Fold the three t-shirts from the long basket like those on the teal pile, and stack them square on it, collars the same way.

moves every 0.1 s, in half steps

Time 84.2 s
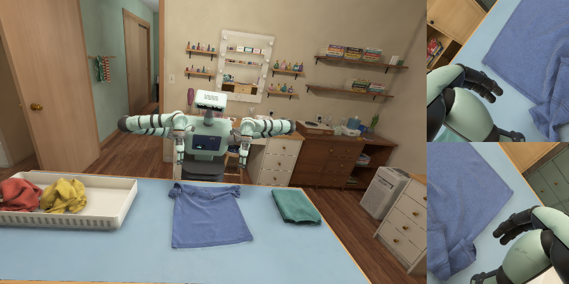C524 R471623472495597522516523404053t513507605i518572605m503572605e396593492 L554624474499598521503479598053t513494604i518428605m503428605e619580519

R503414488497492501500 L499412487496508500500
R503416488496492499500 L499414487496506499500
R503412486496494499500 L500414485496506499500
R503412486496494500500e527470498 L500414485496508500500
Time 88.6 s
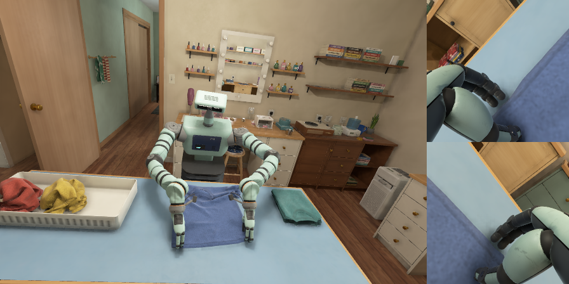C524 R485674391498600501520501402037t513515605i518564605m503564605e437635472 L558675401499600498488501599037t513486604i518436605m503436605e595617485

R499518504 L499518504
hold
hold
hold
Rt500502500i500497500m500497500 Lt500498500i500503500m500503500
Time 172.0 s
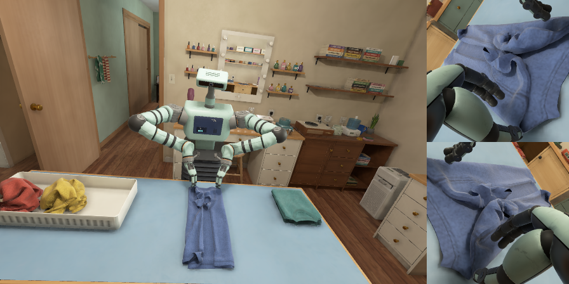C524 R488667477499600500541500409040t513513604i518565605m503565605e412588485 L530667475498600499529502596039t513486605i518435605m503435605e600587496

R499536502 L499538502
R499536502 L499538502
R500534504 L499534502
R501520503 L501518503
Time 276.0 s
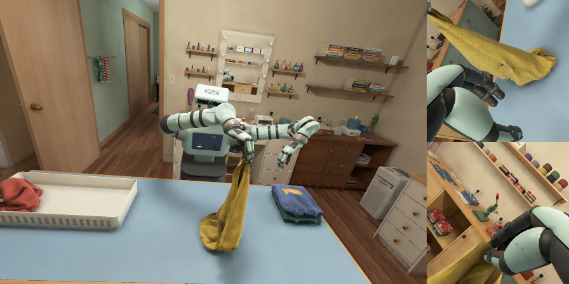C524 R536577393518587454536451421000t514536603i518547606m504543604e458576462 L595604438498600499578502563039t513486605i518434605m503435605e632585519

hold
hold
hold
hold
R496492505499498497500
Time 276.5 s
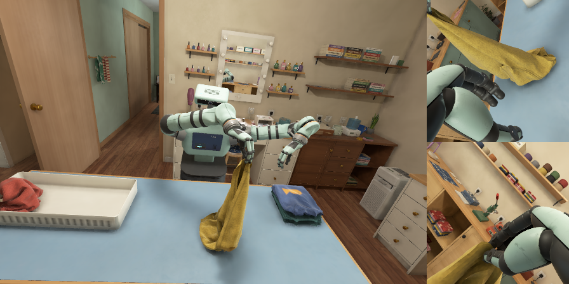C524 R536577393518587454536451421000t514536603i518547606m504543604e458576462 L595604438498600499578502563039t513486605i518434605m503435605e632585519

R489472517497488497500
R481450531495478496500 L497496503
R478440539495474496500
R478440539495474496500
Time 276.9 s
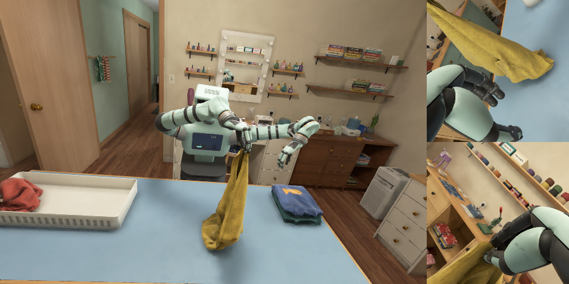C524 R533568398527585455546447428000t514536603i518547606m504543604e451574462 L595604438498600499578502563039t513486605i518434605m503435605e632585519

R479440537495472496500
R481440536495472496500
R481440536494472493500
R479440537494472493500
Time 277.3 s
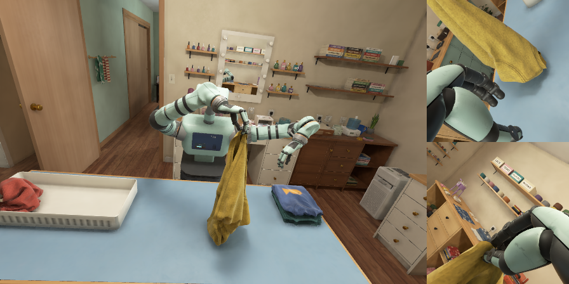C524 R530555405539582458557443442000t514536603i518547606m504543604e445572463 L595604438498600499578502563039t513486605i518434605m503435605e632585519

R479440537495474496500
R481442536495476496500
R488464523497484497500 L499496504500502500500e501512487
Le501522481
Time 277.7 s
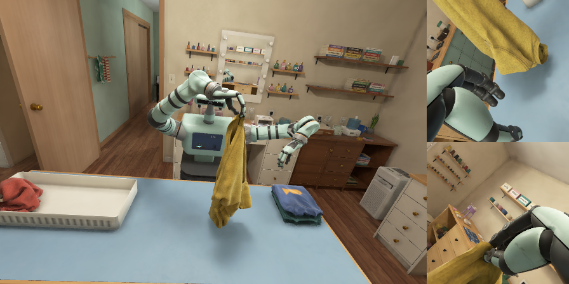C524 R526545412548579462565439454000t514536603i518547606m504543604e443571464 L595603438498600499578502563039t513486605i518434605m503435605e632586519

R497496501 Le502528479
Le503532477
L497496503e502534475
Le499542470
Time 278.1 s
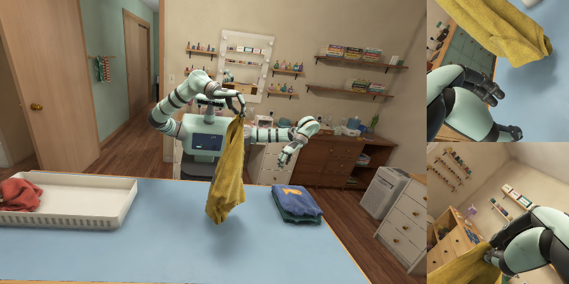C524 R526545412548579463565439454000t514536603i518547606m504543604e443571464 L595604438498600499578502562039t513486605i518434605m503435605e633592515

Re500500500 Le498548462
Le495552459
Le490550459
R489492517499490497500 L500502506499504504500e492554467
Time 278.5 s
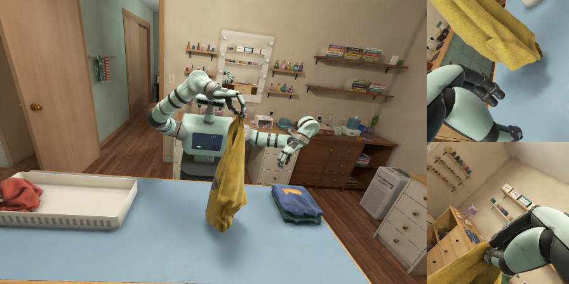C524 R526545412548579463565439454000t514536603i518547606m504543604e443571464 L595604438497600499578503562039t513486605i518434605m503435605e632603508

R478472532498476495500 L502498505494506510500
R472472536500470496500 L501502507490508513500
R473466541500470496500 L503500508490510515500
R475466542498470495500 L503500508490510515500e498538499
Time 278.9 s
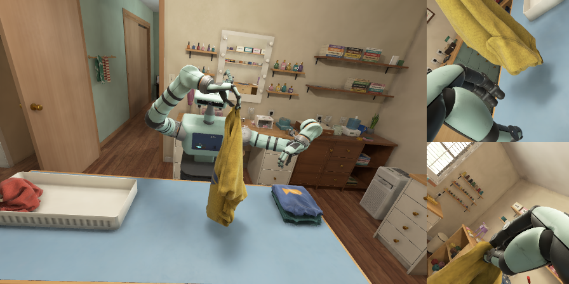C524 R522539419557577473570437468000t514536603i518547606m504542604e440571464 L595605438487599493581515557039t513486605i518434605m503435605e633611509

R475468540498468495500 L503500508490510515500
R475470540500468494500 L503502508490510515500
R474470539500470494500 L503502508491510516500
R474468539500470496500 L503502508491510516500
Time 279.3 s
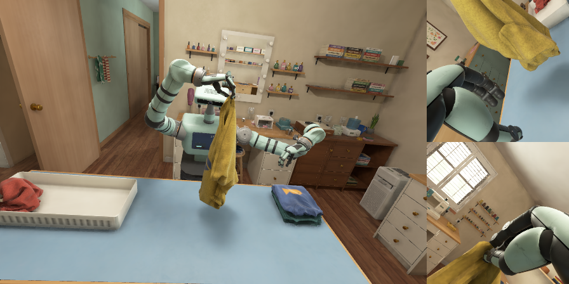C524 R517532427566574486573433486000t514536603i518548606m504542604e440571464 L596605439474596486582529549039t513486605i518434605m503435605e632619510

R475468540498470495500 L501502507490510515500
R477468540498470495500 L503502508490510513500
R475470540500470496500 L503502508490510513500
R482480527499480497500 L500500504494506510500
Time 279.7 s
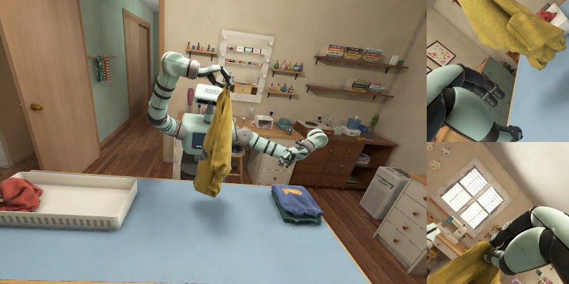C524 R512526436570572501572430503000t514536603i518548606m504542604e443568465 L596606440462591481581543540039t513486605i518434605m503435605e631626510

L499498502499502504500
hold
R497498503 L497496503
hold
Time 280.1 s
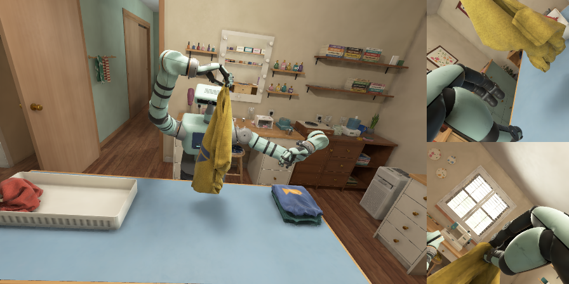C524 R511525437570571503571430506000t514536603i518548606m504542604e443567466 L596606440460590481581544539039t513486605i518434605m503435605e631627510

hold
L497496503
L495496502
hold
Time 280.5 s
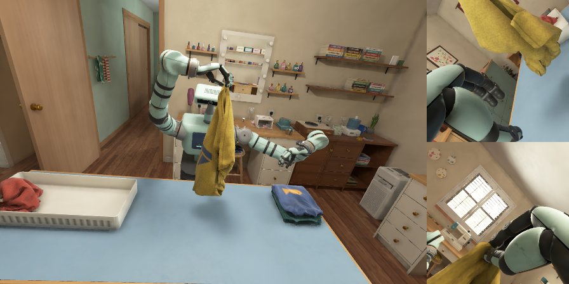C524 R511525437570572503571430506000t514536603i518548606m504542604e443567466 L596606440460590481581544539039t513486605i518434605m503435605e631626510

hold
hold
hold
hold
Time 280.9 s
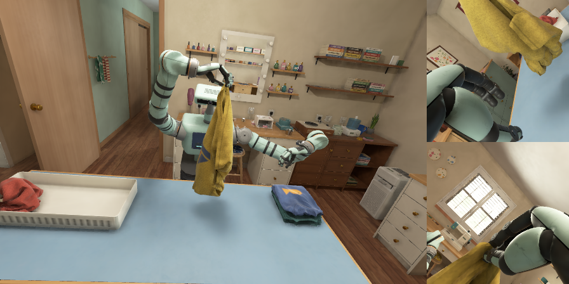C524 R511525437570572503571430506000t514536603i518548606m504542604e443567466 L596606440460590481581544539039t513486605i518434605m503435605e631626510

hold
hold
hold
hold
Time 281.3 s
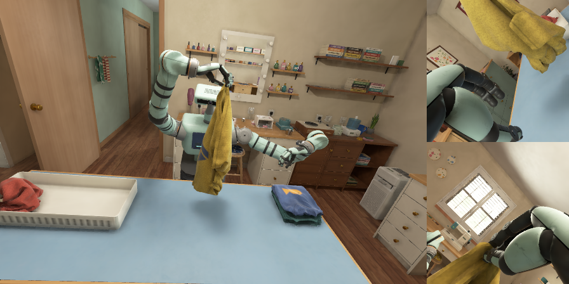C524 R511525437570572503571430506000t514536603i518548606m504542604e443567466 L596606440460590481581544539039t513486605i518434605m503435605e631626510

hold
hold
hold
hold
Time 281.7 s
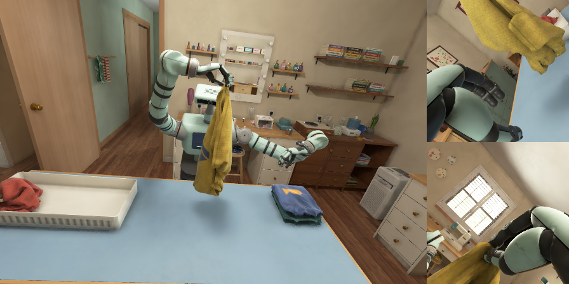C524 R511525437570572503571430506000t514536603i518548606m504542604e443567466 L596606440460590481581544539039t513486605i518434605m503435605e631626510

hold
hold
hold
hold
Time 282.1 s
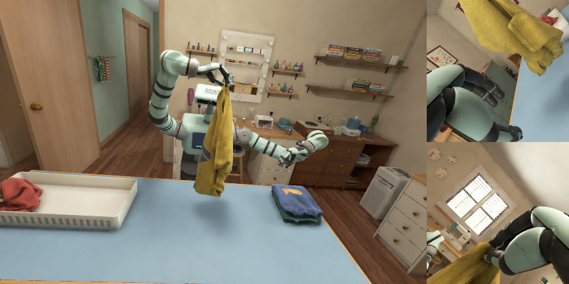C524 R511525437570572503571430506000t514536603i518548606m504542604e443567466 L596606440460590481581544539039t513486605i518434605m503435605e631626510

hold
hold
hold
hold
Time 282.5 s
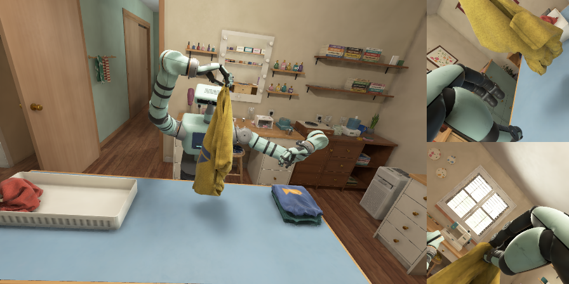C524 R511525437570572503571430506000t514536603i518548606m504542604e443567466 L596606440460590481581544539039t513486605i518434605m503435605e631626510

hold
hold
hold
hold
hold
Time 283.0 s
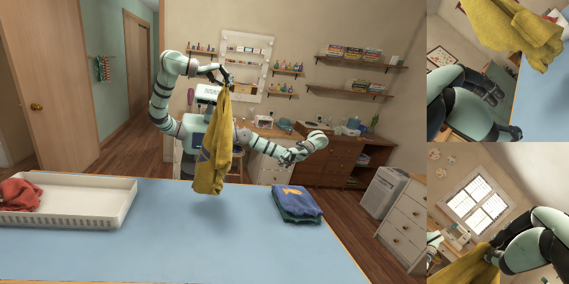C524 R511525437570572503571430506000t514536603i518548606m504542604e443567466 L596606440460590481581544539039t513486605i518434605m503435605e631626510

hold
hold
hold
hold
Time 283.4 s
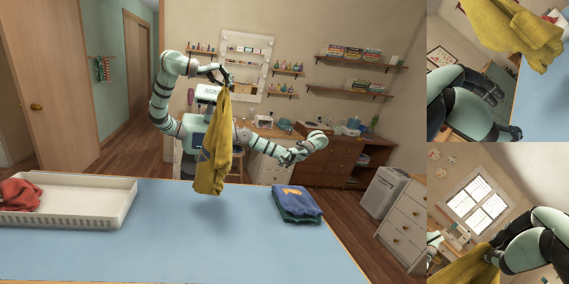C524 R511525437570572503571430506000t514536603i518548606m504542604e443567466 L596606440460590481581544539039t513486605i518434605m503435605e631626510

hold
hold
hold
hold
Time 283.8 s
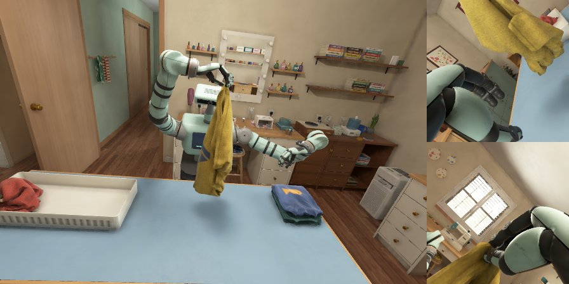C524 R511525437570572503571430506000t514536603i518548606m504542604e443567466 L596606440460590481581544539039t513486605i518434605m503435605e631626510

hold
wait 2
R497570503e479584461
R496642505
R494650500
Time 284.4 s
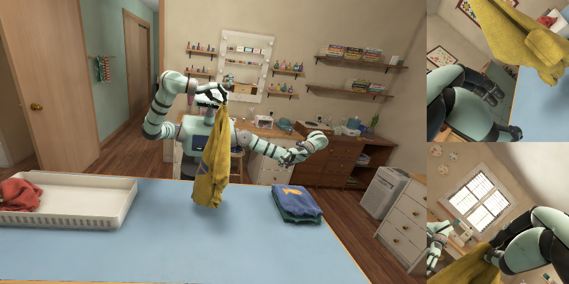C524 R511546436570571502571430505000t514536603i518548606m504542604e437585458 L596606440460590481581544539039t513486605i518434605m503435605e632628509

R496530505
R500404511
R505348515
R504436510
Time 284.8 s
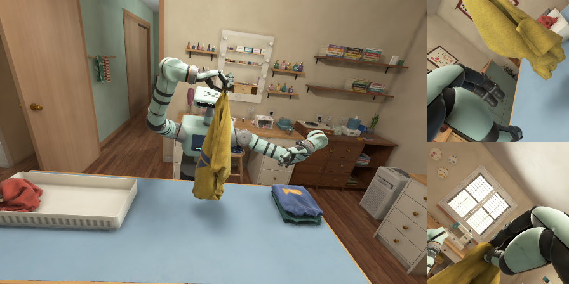C524 R512529438570572503571430507000t514536603i518548606m504542604e442574462 L596606441460590481581544539039t513486605i518434605m503435605e632627509

R502574501
R492648488
R488578493
R494440504
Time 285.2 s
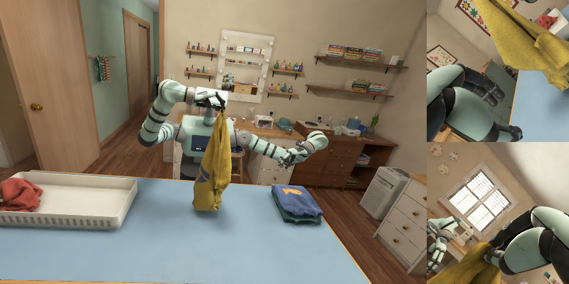C524 R510547435570571503571430505000t514536603i518548606m504542604e435592457 L595606438460590482581544539039t513486605i518434605m503435605e632627509

R503356514
R504388517
R503516510
R493624495
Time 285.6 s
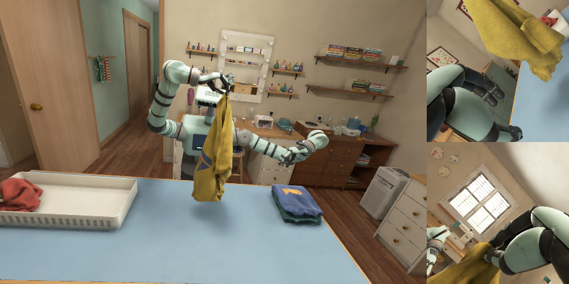C524 R513537438569572502572431506000t515536603i518548606m504542604e441577461 L597606441460590481581545539039t513486605i518434605m503435605e632627509

R485630490
R491510496
R501388507
R508346516
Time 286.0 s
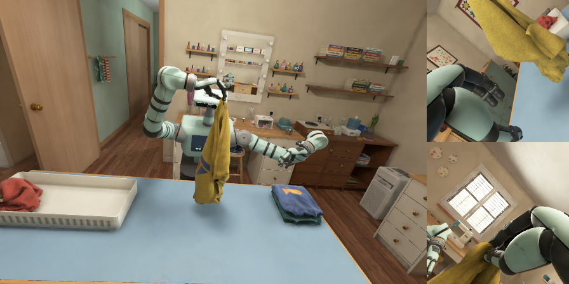C524 R511533436570571503571430506000t515536603i518547606m504542603e440581459 L596606440460590481581544539039t513486605i518434605m503435605e632627509

R506398513500500500500e546398547
R499466504
hold
hold
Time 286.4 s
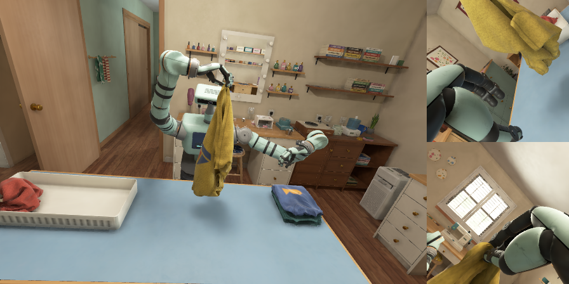C524 R511525437570571504571430506000t515536603i518547606m504542603e445568465 L596606440460590481581544539039t513486605i518434605m503435605e631627510

hold
hold
R500494511
hold
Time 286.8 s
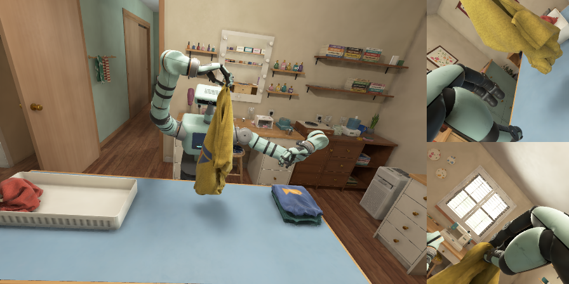C524 R512525437570571503571430506000t515536603i518547606m504542603e445568465 L596606440460590481581544539039t513486605i518434605m503435605e631627510

R492498503
hold
R494498504
hold
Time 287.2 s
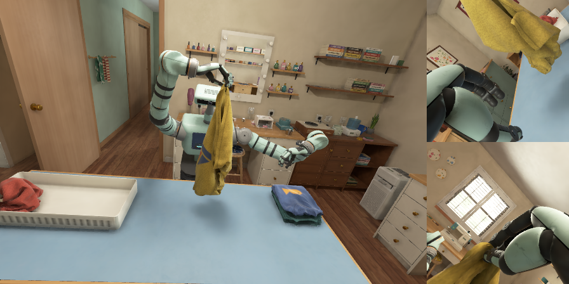C524 R511525437570571503571430506000t515536603i518547606m504542603e445568465 L596606440460590481581544539039t513486605i518434605m503435605e631627510

R498496506
hold
hold
hold
hold
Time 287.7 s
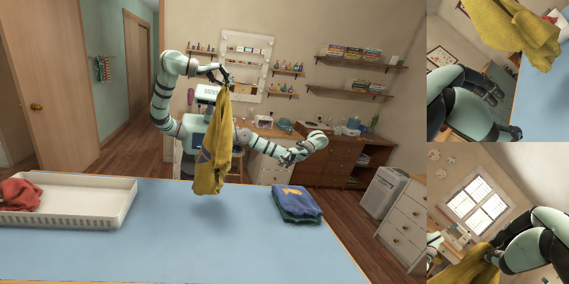C524 R511525437570571503571430506000t515536603i518547606m504542603e445568465 L596606440460590481581544539039t513486605i518434605m503435605e631627510

hold
hold
hold
hold
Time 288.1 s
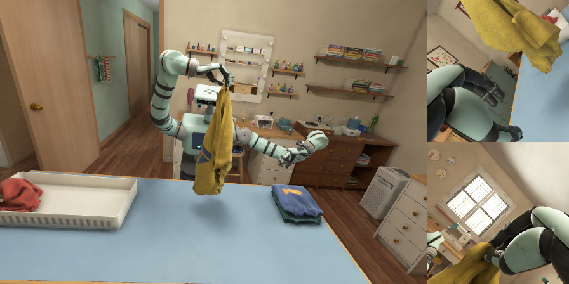C524 R511525437570571503571430506000t515536603i518547606m504542603e445568465 L596606440460590481581544539039t513486605i518434605m503435605e631627510

hold
hold
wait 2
R504504517499500502500 L483482493502500494500
R511510530500500506500 L469470481504502489500
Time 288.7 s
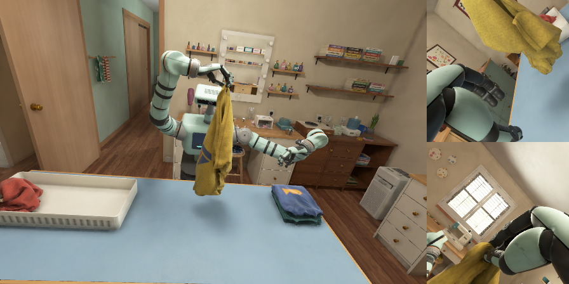C524 R512526439569572503572431506000t515536603i518547606m504542603e444569465 L594604438463591483582541539039t513486605i518434605m503435605e631625508

R513510533500500506500 L466464478505502487500
R513508533500500506500 L467464480505500487500
R514508536500500506500 L467464480505500487500
R514508536500500506500 L465464479505500487500
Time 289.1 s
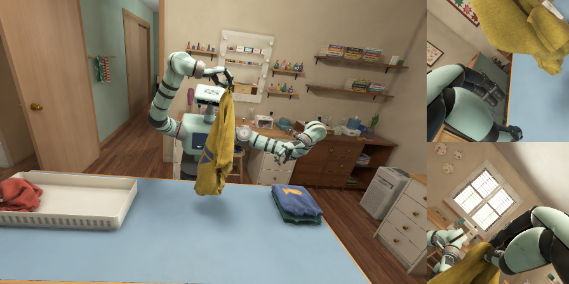C524 R516529446565576503576435506000t515536603i518547606m504542604e443570464 L587597433472595488586530540039t513486605i518434605m503435605e629613501

R513510533500498506500 L465464479505500487500
R513510531500498506500 L465464479504502489500
R515508532500500506500 L465466479503502488500
R514508534500500506500 L465466479503500486500
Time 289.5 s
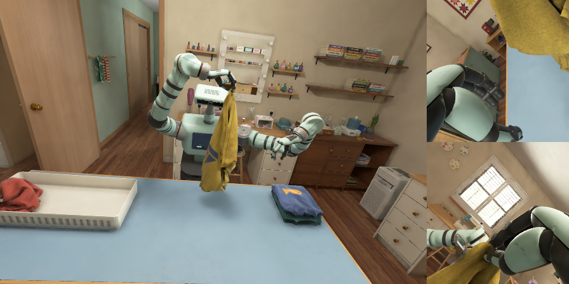C524 R520531453561579503579439506000t515536603i518547606m504542604e443571464 L580590428481598493589520540039t513486605i518434605m503435605e623604492

R514508534 L465466479505500487500
R515508532499500504500 L466466478505500487500
R513508531500500506500 L466468478504500489500
R511508530500498506500 L467470480503502488500
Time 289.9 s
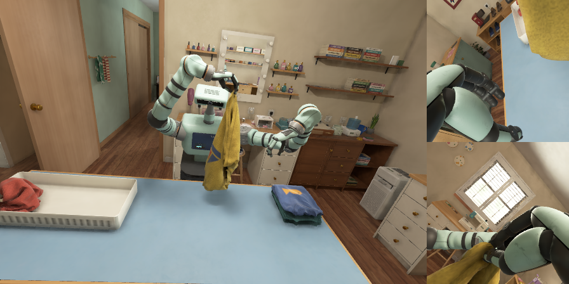C524 R523534459558582502582442506000t514536603i518547606m504542604e443571464 L574584423491600498591509540039t513486605i518434605m503435605e614594484

R507504520 L478480489
R501498509499500502500 L492490499
hold
hold
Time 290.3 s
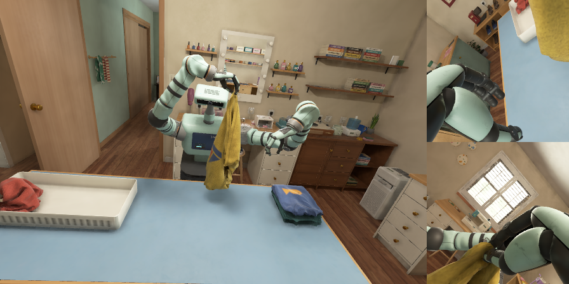C524 R524535461556583502582444507000t514536603i518547606m504542604e444570464 L572582422493600498591508540039t513486605i518434605m503435605e611590482

hold
hold
R496498500
R498498499
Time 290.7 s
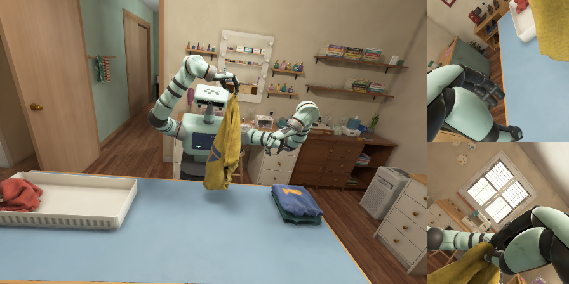C524 R524535460556583502582444507000t514536603i518547606m504542604e444570464 L572583422493600497591508540039t513486605i518434605m503435605e611591482

hold
hold
hold
hold
